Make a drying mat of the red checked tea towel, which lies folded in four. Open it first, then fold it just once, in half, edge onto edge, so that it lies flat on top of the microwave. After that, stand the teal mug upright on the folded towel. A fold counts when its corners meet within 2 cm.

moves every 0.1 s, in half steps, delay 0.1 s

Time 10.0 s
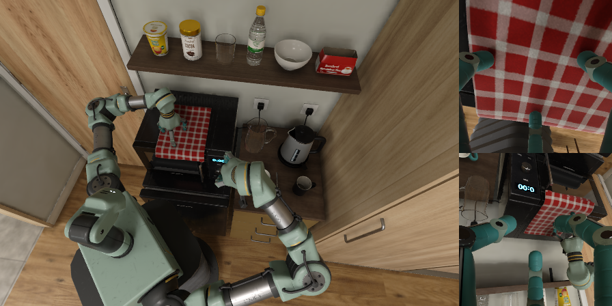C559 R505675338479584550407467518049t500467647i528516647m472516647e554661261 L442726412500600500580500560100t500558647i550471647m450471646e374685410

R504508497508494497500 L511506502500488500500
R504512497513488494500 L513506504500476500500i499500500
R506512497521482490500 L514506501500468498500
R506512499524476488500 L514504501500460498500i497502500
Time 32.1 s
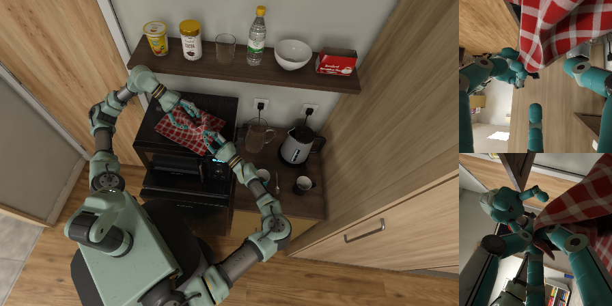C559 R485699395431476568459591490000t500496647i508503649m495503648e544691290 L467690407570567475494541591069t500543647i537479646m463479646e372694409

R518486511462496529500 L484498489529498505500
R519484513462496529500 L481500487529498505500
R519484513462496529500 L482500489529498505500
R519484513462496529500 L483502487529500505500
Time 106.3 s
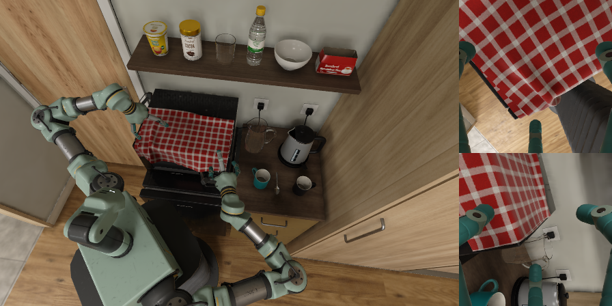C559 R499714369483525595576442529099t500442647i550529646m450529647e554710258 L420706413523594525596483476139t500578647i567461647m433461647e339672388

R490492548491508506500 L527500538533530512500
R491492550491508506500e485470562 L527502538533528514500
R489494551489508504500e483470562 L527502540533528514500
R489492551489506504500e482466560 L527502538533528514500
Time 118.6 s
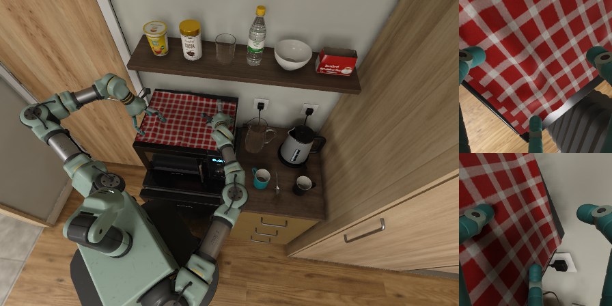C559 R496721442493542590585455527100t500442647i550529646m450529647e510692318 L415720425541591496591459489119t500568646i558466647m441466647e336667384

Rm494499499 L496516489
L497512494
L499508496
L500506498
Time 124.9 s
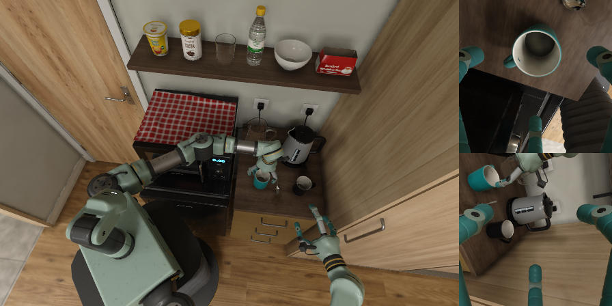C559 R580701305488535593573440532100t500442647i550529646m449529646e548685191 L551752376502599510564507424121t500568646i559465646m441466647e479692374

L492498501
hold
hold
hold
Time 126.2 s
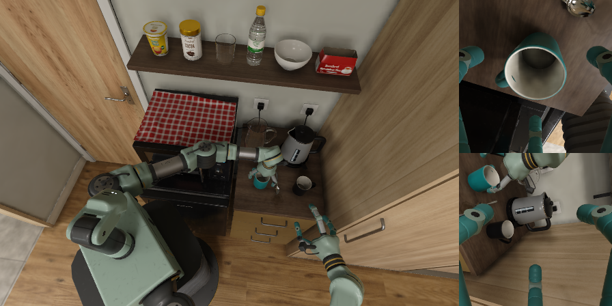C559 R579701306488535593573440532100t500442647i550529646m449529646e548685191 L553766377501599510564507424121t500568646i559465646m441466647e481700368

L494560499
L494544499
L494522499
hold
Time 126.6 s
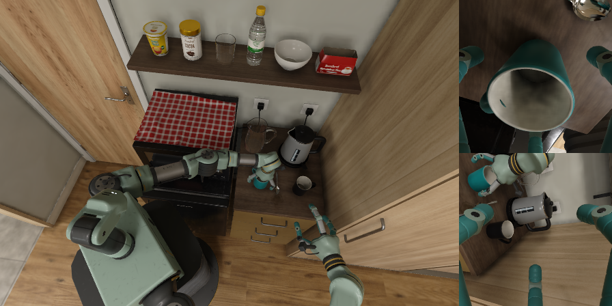C559 R579701306488535593573440532100t500442647i550529646m449529646e548685191 L553777377502599510564507424121t500568646i559465646m441466647e483706362

hold
L492496499
hold
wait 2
Lt500492500i492505500m506504500
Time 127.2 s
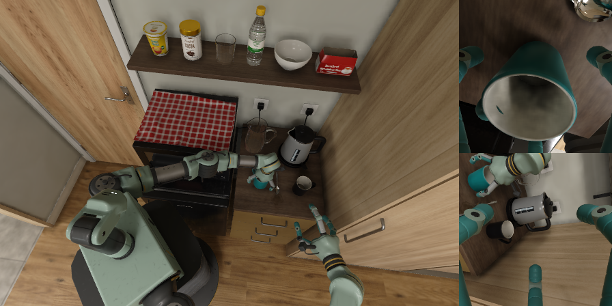C559 R579701306488535593573439532100t500442647i550529646m449529646e548685191 L553779377502599510564507424121t500568646i559465646m441466647e483707362

Lt500489500i489506500m509506500
Lt500490500i489506500m510506500
Lt500493500i489506500m510506500
Lt500496500i489506500m510506500
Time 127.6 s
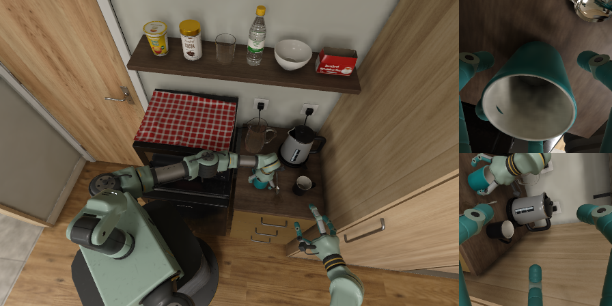C559 R579701306488535593573440532100t500442647i550529646m449529646e548685191 L553779377502599510564507424098t500557646i549472646m450471647e483707362

Lt500496500i489506500m510506500
Lt500494500i490506500m510506500
Lt500492500i501500500m510506500
Lt500490500i502499500m500499500
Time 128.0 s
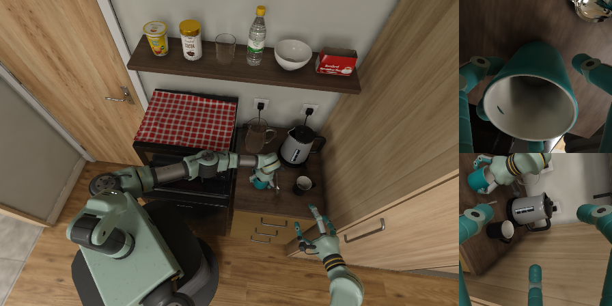C559 R579701306488535593573440532100t500442647i550529646m449529646e548685191 L553779377502599510564507424079t500551646i539477647m460478647e483707362

L493496497t500488500
Lt500492500i499500500m502500499
Lt500490498i482510496m519511495
Lt500479494i465521488m535520487
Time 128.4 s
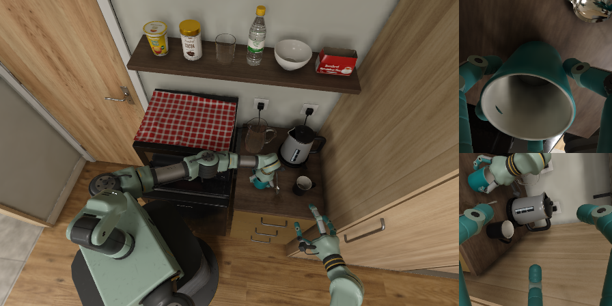C559 R579701305488535593573440532100t500442647i550529646m449529646e548685191 L554779377502599510564507424074t500542647i541476647m461477647e483707361

Lt500469488i456526478m544526477
Li457524479m543524478
Li457523480
Lm543523478
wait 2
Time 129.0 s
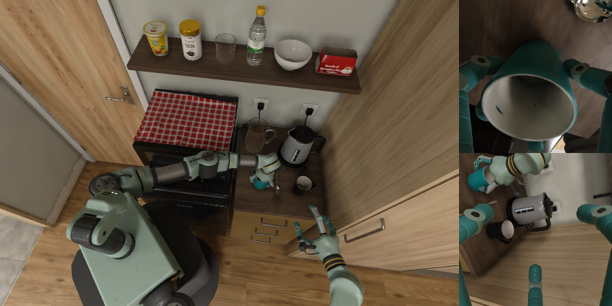C559 R579701306488535593573440532100t500442647i550529646m449529646e548685191 L553779377502599510564507424070t500541646i539478646m463479646e483707361

hold
L492468499
L492440499
L492400499
L489378498500498500500
L489364498
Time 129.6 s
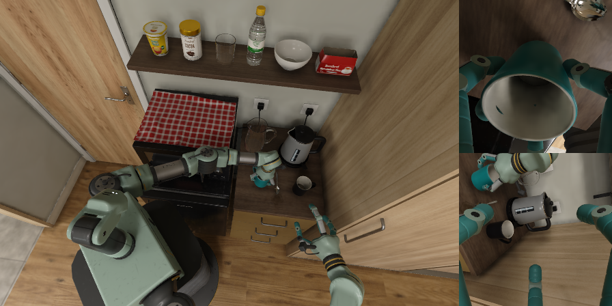C559 R579701306488535593573440532100t500442647i550529646m449529646e548685191 L553772377502599510564507424070t500541646i539478646m463478646e481703366

L489362498
L489364498500500502500
L487364498
L480366503
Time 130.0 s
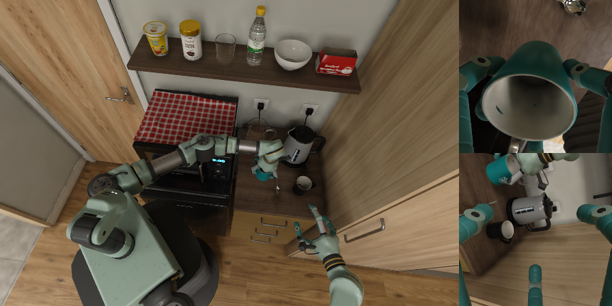C559 R579701306488535593573439532100t500442647i550529646m449529646e548685191 L553749377502599511565507424070t500541646i539478646m463478646e480689372

L467370510
L451378519i457522480m543523478
L434384526
L420394532e443440555
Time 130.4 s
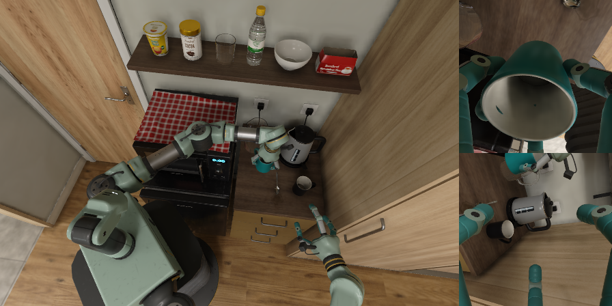C559 R580701305488535593573440532100t500442647i550529646m449529646e548685191 L549727378501599511565508424070t500541646i539478646m463478646e477675376

L411402538e435448558
L404414543
L399424546
L391442552
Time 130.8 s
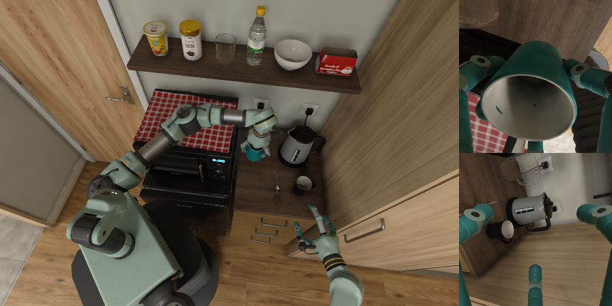C559 R579701306488535593573440532100t500442647i550529646m449529646e548685191 L535710385502599511565507424070t500541646i539478646m463478646e465665387

L386458557
L385476561
L383486563
L384496565
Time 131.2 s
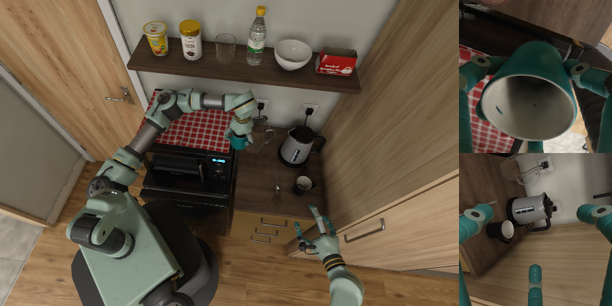C559 R579701306488535593573440532100t500442647i550529646m449529646e548685191 L517703394502599511565507424070t500541646i539478646m463478646e447660399

L382498566e394510545
L383498563e395514539
L383498563
L384500565
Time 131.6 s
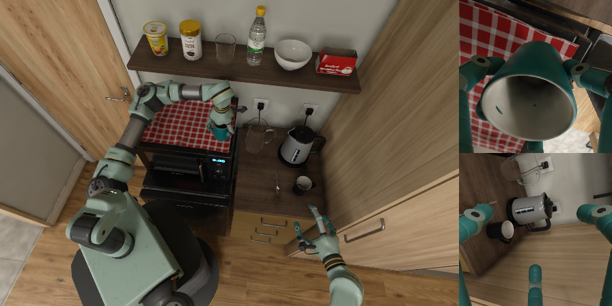C559 R579701306488535593573440532100t500442647i550529646m449529646e548685191 L495703407501599511565507424070t500541646i539478646m463478646e423662409

L384504565
L387518563i456521480m544522478
L398532557
L426546540
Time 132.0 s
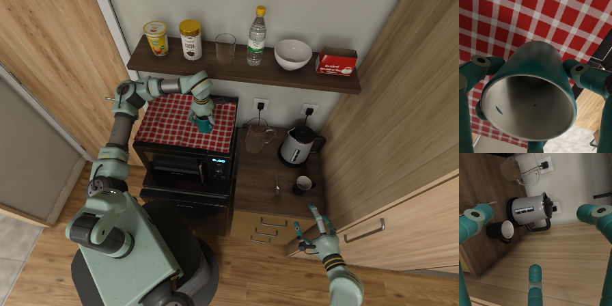C559 R579701306488535593573439532100t500442647i550529646m449529646e548685191 L478704417502599511565507424070t500541646i539478646m463478646e408663412

L458548524
L483532507
L496514501
hold
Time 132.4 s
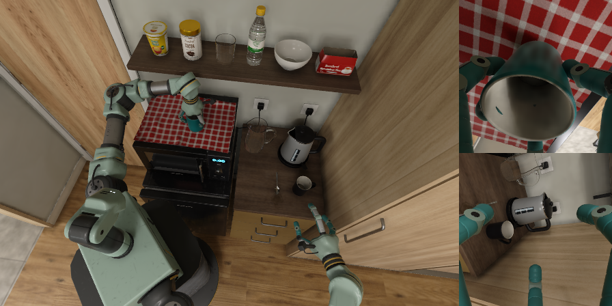C559 R579701306489535593573439532100t500442647i550529646m449529646e548685191 L468712423501599510565507424070t500540646i539478646m463478646e399669413

hold
hold
L496496499
L496498499
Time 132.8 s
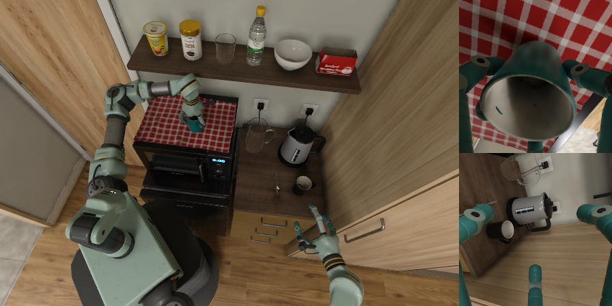C559 R579701306488535593573440532100t500442647i550529646m449529646e548685191 L468713423501599511565508424070t500540646i539478646m463478646e398669413

L498502498
L498504498
L498506498
L498504498
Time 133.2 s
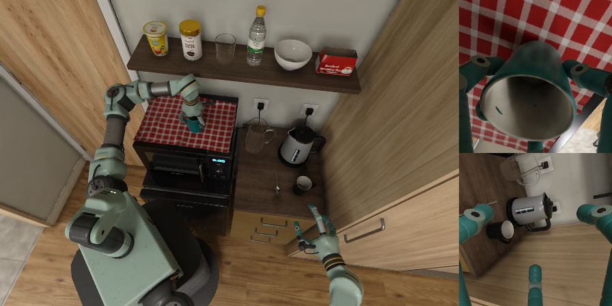C559 R579701306489535593573439532100t500442647i550529646m449529646e548685191 L468714423501599511565507424070t500540646i539478646m463478646e398669413

L497504496
L497504496
L498504498
L498504498
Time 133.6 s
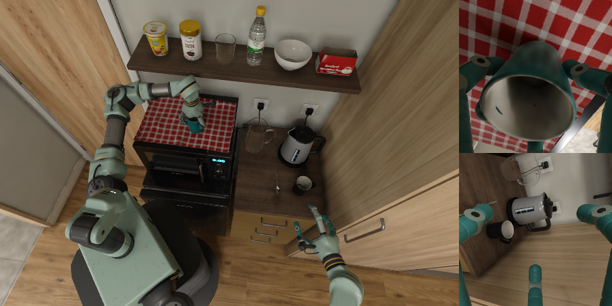C559 R579701306488535593573440532100t500442647i550529646m449529646e548685191 L468715423501599511565507424070t500540646i539478646m463478646e398670413

L498504498
L498504498
L498504498
L498496498
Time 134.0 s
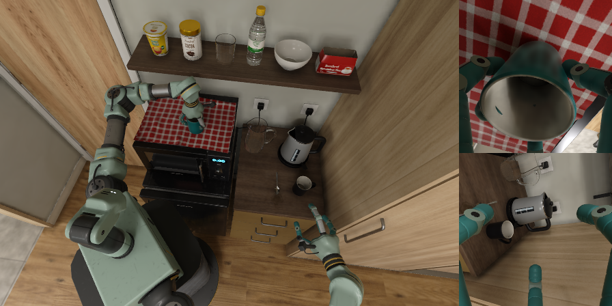C559 R579701306489535593573440532100t500442647i550529646m449529646e548685191 L468716423501599511565507424070t500540646i539478646m463478646e398671413

hold
hold
hold
hold
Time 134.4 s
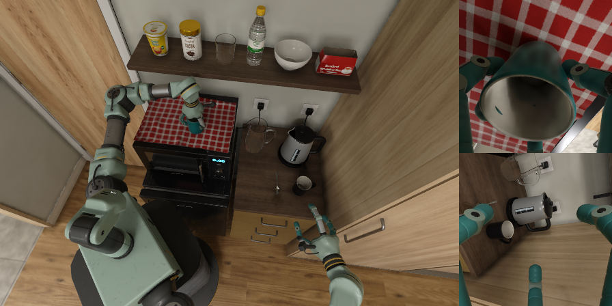C559 R579701306488535593573440532100t500442647i550529646m449529646e548685191 L468716423501599511565508424070t500540646i539478646m463478646e398671413

hold
hold
L498498498
L498500498
Lt500471490i456521480m544522478
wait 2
L498502498t500485496i476511494m525512493
Lt500500499i500500501m500500501
Lt500502500i501499500m499499500
Lt500503500i501499500m498499500
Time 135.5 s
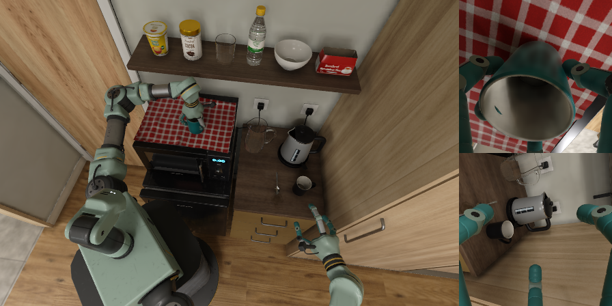C559 R579701306489535593573439532100t500442647i550529646m449529646e548685191 L468716423501599511565508424073t500541645i541477647m462476647e398671413

Lt500503501i502499500m498499500
Lt500509501i505497500m494497500
Lt500516501i513492500m486493500
Lt500519500i515491500m484492500
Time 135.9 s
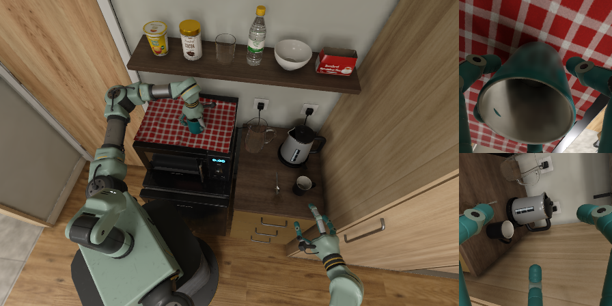C559 R579701306488535593573440532100t500442647i550529646m449529646e548685191 L468717423501599511565508424084t500548647i545474647m458474647e398671413

Li510494500
hold
hold
Lt500501500
hold
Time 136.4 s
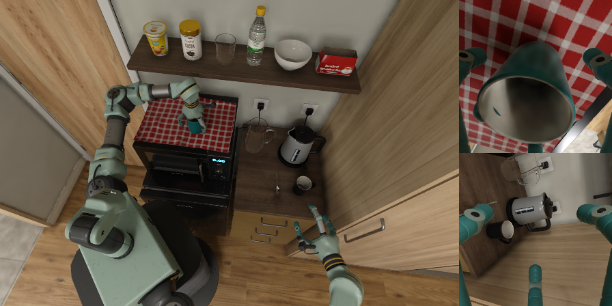C559 R579701306489535593573439532100t500442647i550529646m449529646e548685191 L468717423501599511565508424115t500565646i557467647m444467647e398671413

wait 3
L498472498
L497446496
L497410494
L494394489
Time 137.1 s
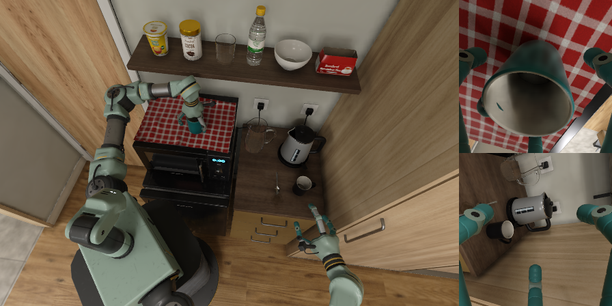C559 R579701306488535593573440532100t500442647i550529646m449529646e548685191 L468713423501599511565508424115t500565646i557467647m444467647e398669413

L478390480
L459400465
L432428449
L412454438
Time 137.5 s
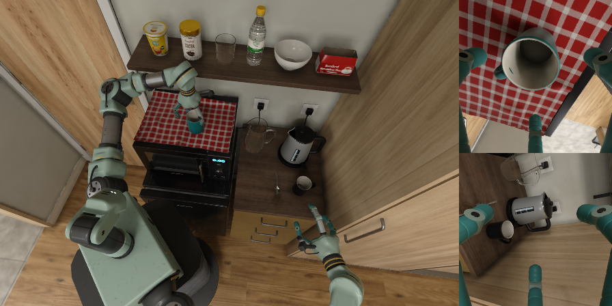C559 R579701306488535593573440532100t500442647i550529646m449529646e548685191 L466696420501599511565508424115t500565646i557467647m444467647e397659411

L399474433
L395482435498498498500
L390488442497492492500
L386494453493486485500
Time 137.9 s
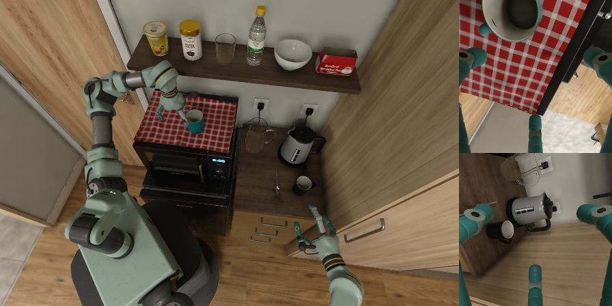C559 R579701306488535593573439532100t500442647i550529646m449529646e548685191 L448689408502599511565507425115t500565646i557467647m444467647e380659408

L380498464492478479500
L375500473490474475500
L374502478490470475500
L378504479490472475500
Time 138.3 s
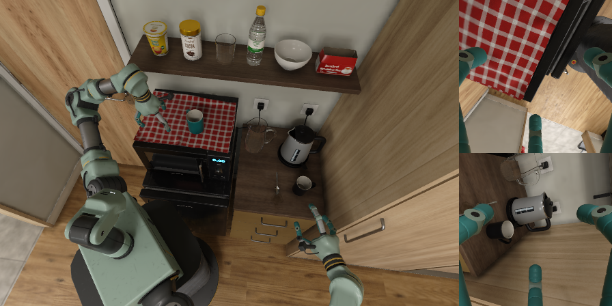C559 R579701306488535593573440532100t500442647i550529646m449529646e548685191 L431689403512599508573497432115t500565646i557467647m444467647e364667404

L405504482493478481500
L435502487494486487500
L458500491497490492500
L475498494497494496500
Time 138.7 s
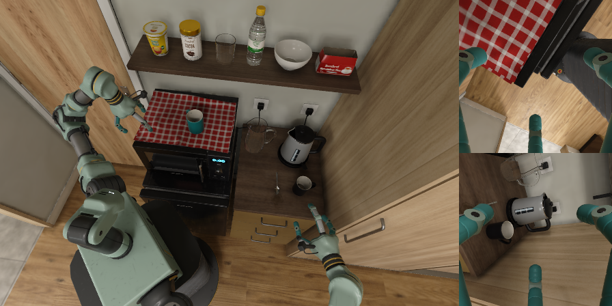C559 R579701306489535593573439532100t500442647i550529646m449529646e548685191 L413690400524597506580484443115t500565646i557467647m444467647e349681397

L485498497500496498500
hold
hold
hold
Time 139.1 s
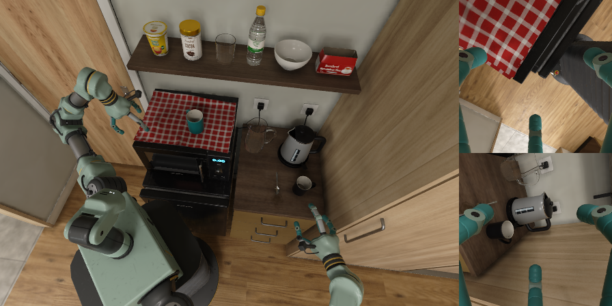C559 R579701306488535593573440532100t500442647i550529646m449529646e548685191 L410690399526596505582481445115t500565646i557467647m444467647e346683395

hold
hold
hold
hold
